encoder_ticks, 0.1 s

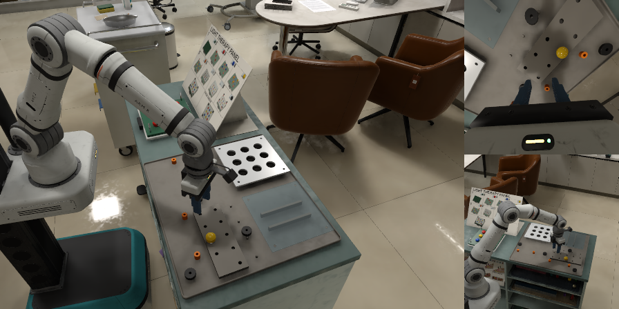R joints 36 29 93 0 58 -1, 512 -331 87, 0 1 -100, -59 -81 -1, 42. Torso joints 455. Base. Camera 452 -918 781, 18 73 -66, 97 -22 1
2462,2380,3106,2054,2710,2041,42,455,0,0,2048

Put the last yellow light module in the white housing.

2501,2432,3023,2050,2738,2004,42,455,0,0,2048
